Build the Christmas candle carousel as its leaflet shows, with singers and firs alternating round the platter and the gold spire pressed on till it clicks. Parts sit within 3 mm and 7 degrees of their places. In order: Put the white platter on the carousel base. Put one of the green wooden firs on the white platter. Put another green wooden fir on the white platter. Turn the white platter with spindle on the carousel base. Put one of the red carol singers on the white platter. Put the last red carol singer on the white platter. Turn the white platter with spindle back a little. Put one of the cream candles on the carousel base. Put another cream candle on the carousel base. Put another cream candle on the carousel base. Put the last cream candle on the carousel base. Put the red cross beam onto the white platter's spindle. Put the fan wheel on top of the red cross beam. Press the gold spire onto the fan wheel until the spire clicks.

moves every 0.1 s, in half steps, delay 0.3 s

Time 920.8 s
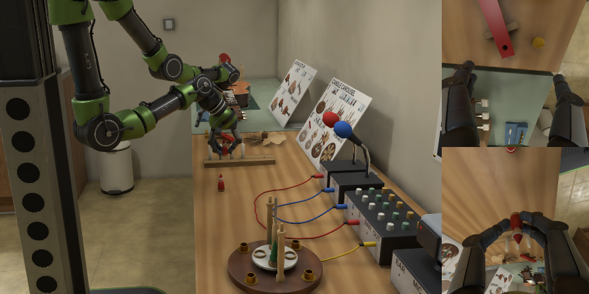C518 R501618595504596526401500516013t500485644i512515646m488513646e417580527 L490633732500600500400500493126t500575645i512426647m488426647e447560674

R492500355500540500500
R494500355500540500500
R501500356500540500500
R505500356497540501500
R509500358497540501500
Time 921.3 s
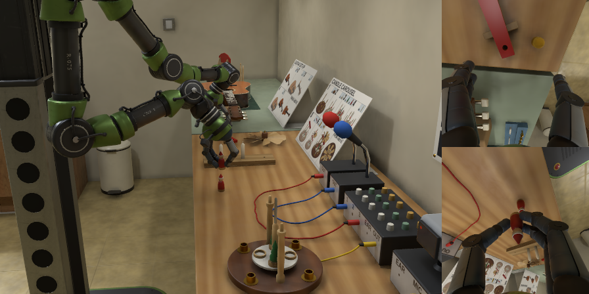C518 R498619566511596524410500543013t500485644i512515646m488513646e402579518 L490633733500600500400500493126t500575645i512426647m488426647e447560674

R511498357497540501500
R516498357498540499500
R519500355498540499500
R524502355498540499500
R527502357498540499500
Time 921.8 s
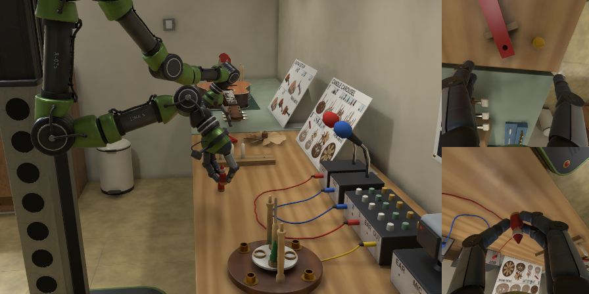C518 R500619537517596520425499567013t500485644i512515646m488513646e393578520 L490633733500600500400500493126t500575645i512426647m488426647e447560674

R534500358497540501500
R535502359497540501500
R540500360497540501500
R543500359498540499500
R543500361498540499500
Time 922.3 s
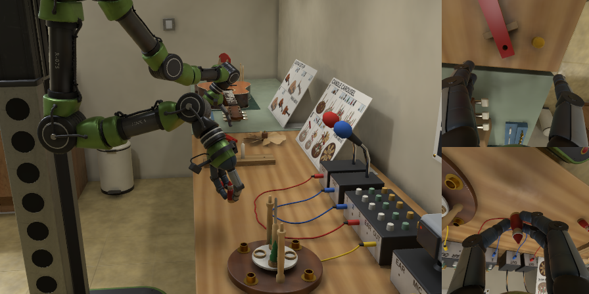C518 R505619508522596515447499585013t500485644i512515646m488513646e399579526 L490633733500600500400500493126t500575645i512426647m488426647e447560674

R544502364498540499500
R540510380497534501500
R534526402497528501500
R522538432497520501500
R512544463
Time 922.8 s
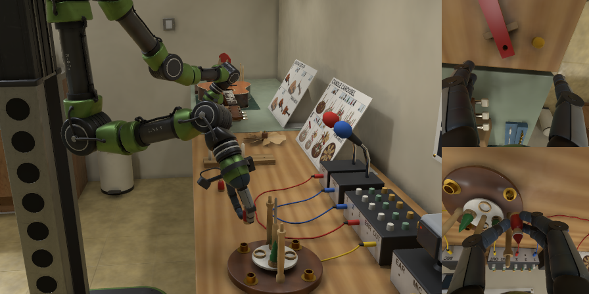C518 R513619480525597508473499596013t500485644i512515646m488513646e415580523 L490633733500600500400500493126t500575645i512426647m488426647e447560674

R504536481
R500522496
hold
hold
R498502499
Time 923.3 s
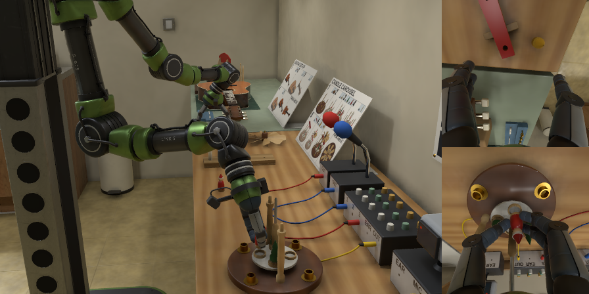C518 R518626466525597504486500599013t500485644i512515646m488513646e424579518 L490633732500600500400500493126t500575645i512426647m488426647e447560674

hold
hold
Rt500505499i500494498
hold
hold
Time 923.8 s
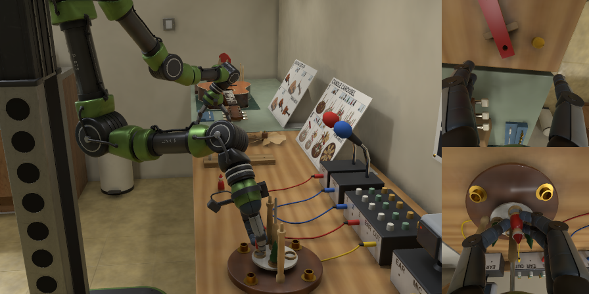C518 R518627466525597503486500599013t500485644i512515646m488513646e424579518 L490633732500600500400500493126t500575645i512426647m488426647e447560674

R498500499503500504500
R499502497505500507500
R499502497505500512500
R499504497505500512500
R499504497504500509500
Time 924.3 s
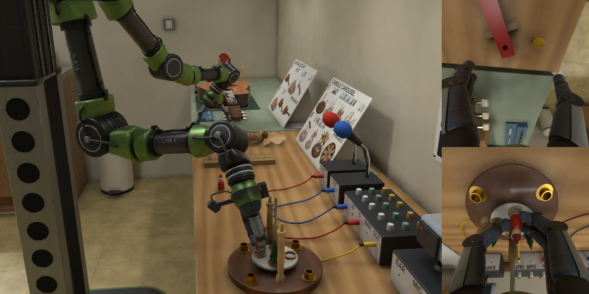C518 R518628466524597504486500599013t500484645i512514646m488513646e424579518 L490633732500600500400500493126t500575645i512426647m488426647e447560674

R498508499503500506500
R498508499
R498510499
R498508499
R498506499
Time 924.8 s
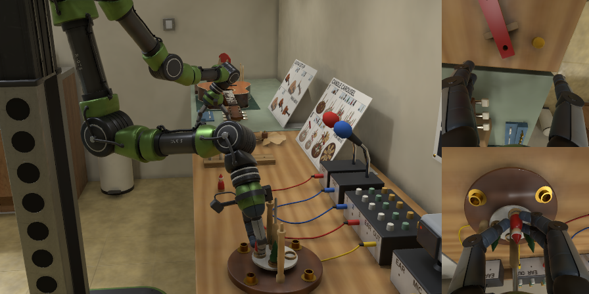C518 R518629466518598507486496599013t500484645i512514646m488513646e428578516 L490633732500600500400500493126t500575645i512426647m488426647e447560674

hold
hold
hold
hold
hold
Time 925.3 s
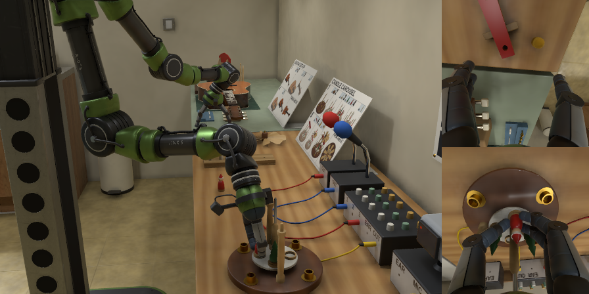C518 R518630466517598507487496599013t500484645i512514646m488513646e428578516 L490633732500600500400500493126t500575645i512426647m488426647e447560674

hold
Rt500503499i500498499m500497499
Rt500499500i500499500m500499500
Rt500498500i500502500m500502500
Rt500497500i500503500m500503500
Rt500497500i500504500m500504500
hold
Rm500504500
Rt500499500i500502500
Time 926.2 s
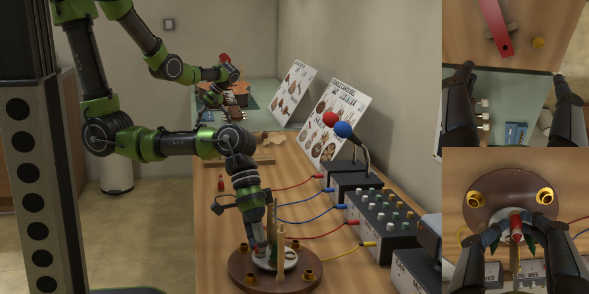C518 R518630466517598507487496599017t500481645i512516646m488515646e428578516 L490633732500600500400500493126t500575645i512426647m488426647e447560674

R498488499m500503500
R498470499
R499442497
R499418497
R497400505500498500500
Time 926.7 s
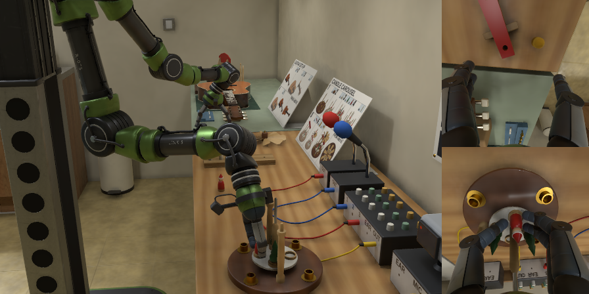C518 R518629466517598507487496599023t500479645i512520646m488519646e428578516 L490633732500600500400500493126t500575645i512426647m488426647e447560674

R494396519498496503500
R492406543496490507500
R487428573492482509500
R482454602490474513500t500499500i500501500m500501500
R476478624488470516500
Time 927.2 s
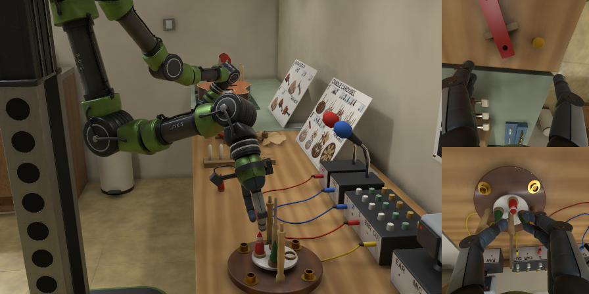C518 R518612467517598506485496599024t500479645i512520646m488520646e429578516 L490633732500600500400500493126t500575645i512426647m488426647e447560674

R475490635487468518500
R473496638487466518500
R474496637487466518500t500499500
R471498637487466518500
R474500637487466518500
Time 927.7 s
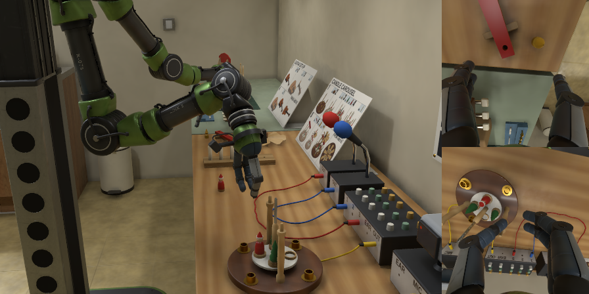C518 R514604490506600500467502594026t500478645i512521646m488521646e426579521 L490633733500600500400500493126t500575645i512426647m488426647e447560674

R474500637487466518500
R474502637487466520500i500501500m500501500
R473502638487466520500
R473502638487466520500t500499500
R473502638487466518500m500501500
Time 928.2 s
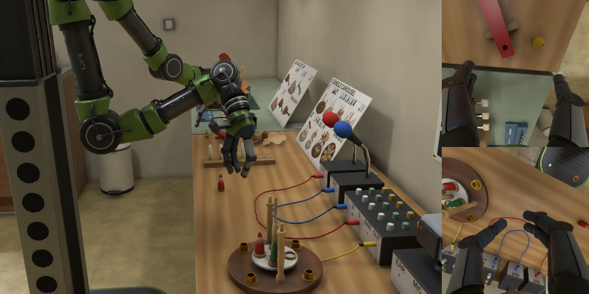C518 R509604518494599489445506583027t500477645i512521646m488521646e422580525 L490633733500600500400500493126t500575645i512426647m488426647e447560674

R475500639487466518500i500501500
R475500639487466518500
R476502638487466518500
R475506635487468518500
R475522621488470516500
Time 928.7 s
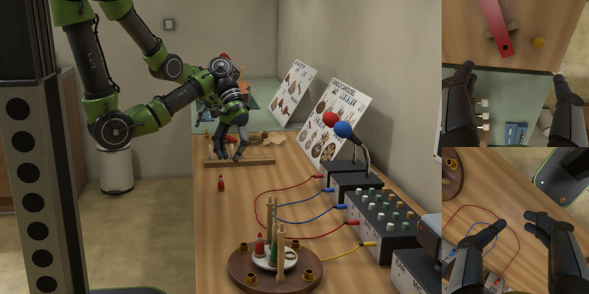C518 R503604547485596476426505567029t500476645i512522646m488522646e426579530 L490633733500600500400500493126t500575645i512426647m488426647e447560674

R481546599492476514500
R484570569494482510500
R491588541
R494586519
R496572507
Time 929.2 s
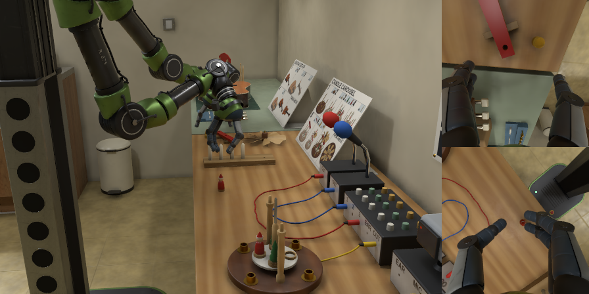C518 R499609572481591464413501549029t500476645i512522646m488522646e432576542 L490633733500600500400500493126t500575645i512426647m488426647e447560674

R497548501
hold
R498510499
hold
hold
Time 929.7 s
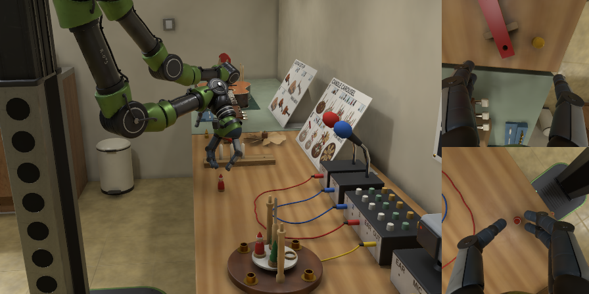C518 R498624576480590462411500546029t500476645i512523646m488522646e432576544 L490633732500600500400500494126t500575645i512426647m488426647e447560674

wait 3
R499516497
R499536497
R497558498
R497568498500498500500t500502500i500498500m500498500
R497562498t500503499
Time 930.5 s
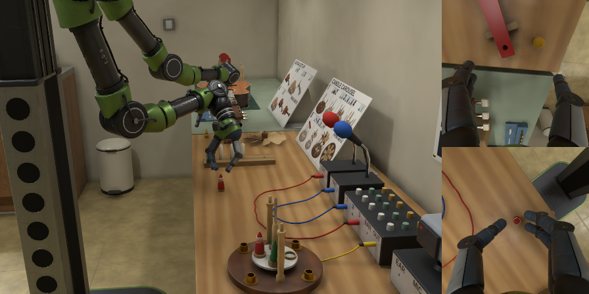C518 R498625576480591463411500546029t500476645i512523646m488522646e432576543 L490633733500600500400500493126t500575645i512426647m488426647e447560674

R498548499t500502500
R498528499t500503500i500498500m500498500
R498514499t500499500i500501500m500501500
Rt500500501i500500501m500499500
Rt500504500i500496500m500496500
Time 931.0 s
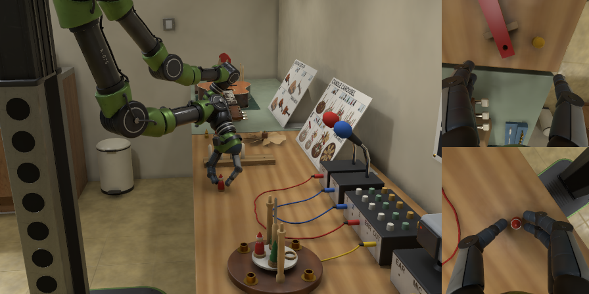C518 R498637576480590462411500546025t500478645i512521646m488521646e433576544 L490633733500600500400500493126t500575645i512426647m488426647e447560674

hold
Rt500506500i500494500m500495500
Rt500501500i500499500m500499500
Rt500503499i500498499m500497499
Rt500506497i500496498m500496498
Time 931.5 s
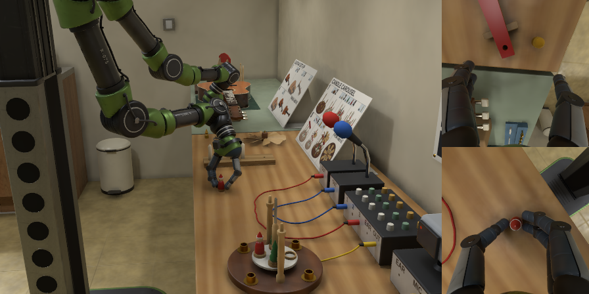C518 R498639576480591462411500546019t500482645i512518647m488518646e433576544 L490633733500600500400500493126t500575645i512426647m488426647e447560674

Rt500503498i500498499m500497499
Rt500504499i500498499m500497499
Ri500497499m500496499
Rt500505499i500496499
Rm500495499
